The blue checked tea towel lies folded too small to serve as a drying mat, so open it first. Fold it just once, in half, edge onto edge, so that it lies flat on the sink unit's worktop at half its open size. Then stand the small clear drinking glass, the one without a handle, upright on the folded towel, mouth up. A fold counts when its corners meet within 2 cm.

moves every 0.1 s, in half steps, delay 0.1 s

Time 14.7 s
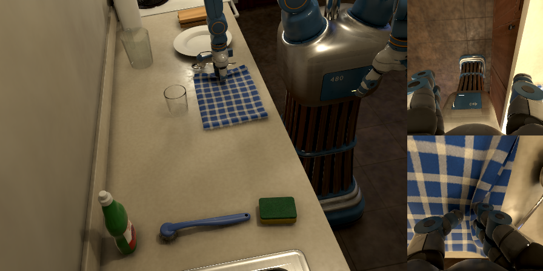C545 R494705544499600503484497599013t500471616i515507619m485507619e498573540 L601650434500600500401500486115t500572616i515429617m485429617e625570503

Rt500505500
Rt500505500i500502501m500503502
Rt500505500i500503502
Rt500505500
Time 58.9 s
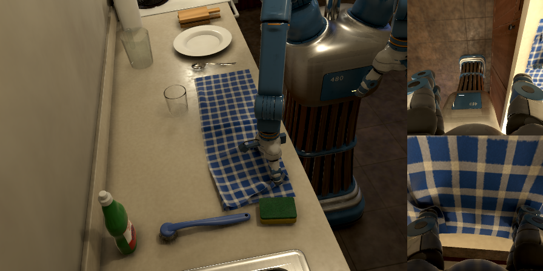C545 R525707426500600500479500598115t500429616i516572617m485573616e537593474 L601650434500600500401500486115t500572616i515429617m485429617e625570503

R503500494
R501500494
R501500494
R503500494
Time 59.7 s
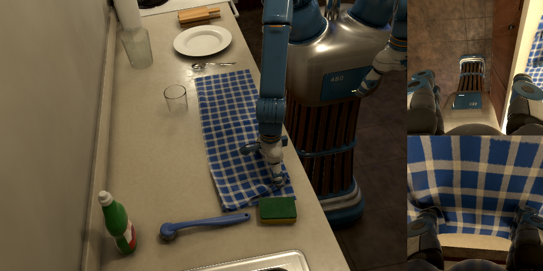C545 R525707423500600500479500598115t500428615i516571617m485571617e537594473 L601650433500600500401500486115t500572616i515429617m485429617e625570503

R503500492t500502500
R501500492t500503501
R501500494t500503501
R501500494t500505502
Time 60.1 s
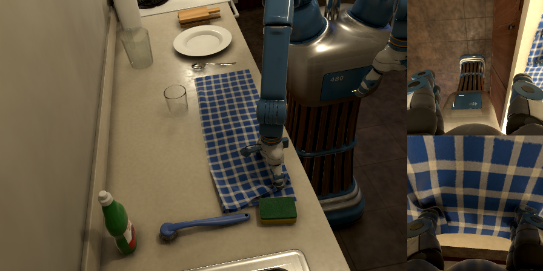C545 R526707421500600500479500598115t500431616i516571617m485571617e538595472 L601650433500600500401500486115t500572616i515429617m485429617e625570503

R503500494t500506503
R503502494t500506503
R500502496t500506502
R500504496t500503501
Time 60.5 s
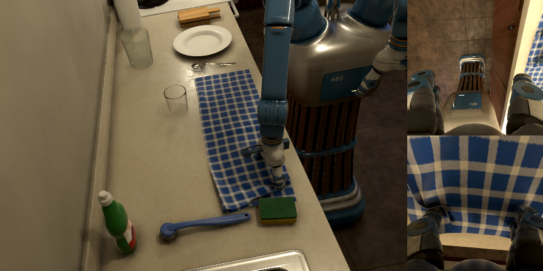C545 R526706420500600499479501598112t500436619i516571617m485571617e538595472 L601650434500600500401500486115t500572616i515429617m485429617e625570503

R502504496
R500504498t500502501
R500504498
hold
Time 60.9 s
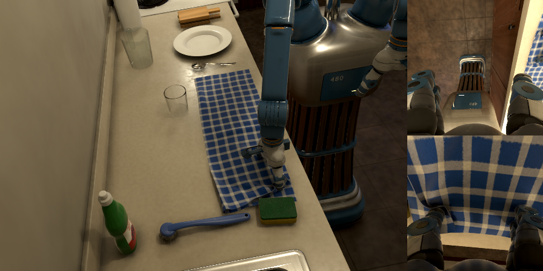C545 R526706419500600499479501598109t500439619i516571617m485571617e538596471 L601650434500600500401500486115t500572616i515429617m485429617e625570503

Rt500499500
hold
R500494502t500498499
R500474502t500498499
R498456500t500496498
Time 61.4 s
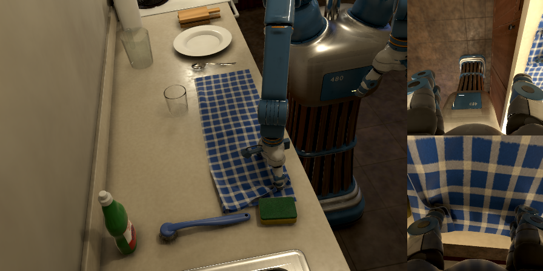C545 R526705419500600499479501598110t500438619i516571617m485571617e538595472 L601650433500600500401500486115t500572616i515429617m485429617e625570503

R492450503t500492497
R479450506t500492497
R465450507500502500500t500493498
R453450510
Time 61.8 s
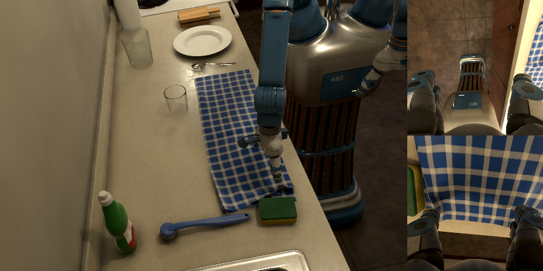C545 R523694419500600499480501598115t500431617i516571617m485571617e538589475 L601650434500600500401500486115t500572616i515429617m485429617e625570503

R440450515502502500500e468478525
R432450516502504500500e463482527
R428450515500504500500
R445462513
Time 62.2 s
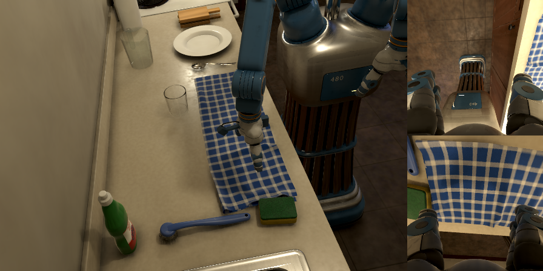C545 R509683422500600500482500598115t500428616i516571617m485571617e532584481 L601650434500600500401500486115t500572616i515429617m485429617e625570502

R475482506
hold
hold
R500500500
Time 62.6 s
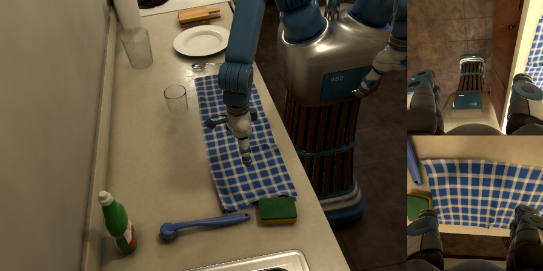C545 R504679424500600500482500598115t500428616i516571617m485571617e529582483 L601650433500600500401500486115t500572616i515429617m485429617e625570503

R511510513496502500500
R533526533486502497500
R550534547480502496500
R553538553478504496500
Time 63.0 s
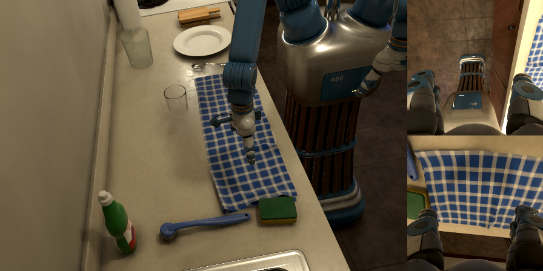C545 R509683428501600493483507598115t500428616i516571617m485571617e529580486 L601650433500600500401500486115t500572616i515429617m485429617e625570503

R551538551478504496500
R548538545478502496500
R541538536482502498500
R532536527488502499500
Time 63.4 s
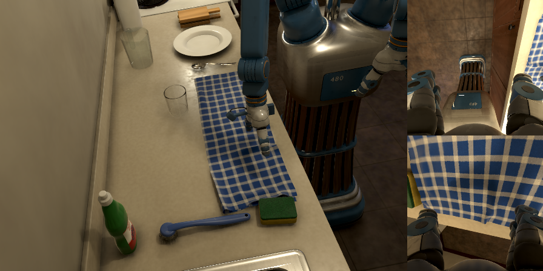C545 R520692439503597477486523596115t500428616i516571617m485571617e528574491 L601650433500600500401500486115t500572616i515429617m485429617e625570502

R527536515494500497500
R520536504
R511526485
R508512461
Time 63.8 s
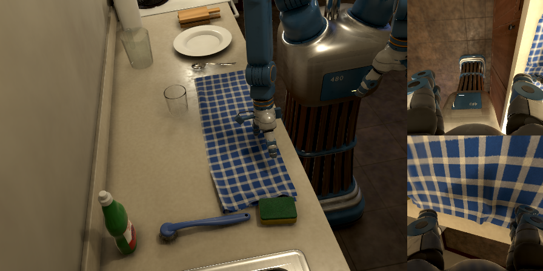C545 R525700441504596473487527595115t500428616i516571617m485571617e526577489 L601650433500600500401500486115t500572616i515429617m485429617e625570503

R509502447
R509498443
R507498442
R507500442
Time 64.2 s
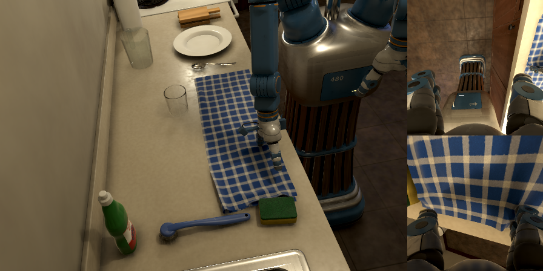C545 R527701429504596473487527595115t500428616i516571617m485571617e530582483 L601650433500600500401500486115t500572616i515429617m485429617e625570503

R507500442
R507498442e512524479
R505498444
R505500444
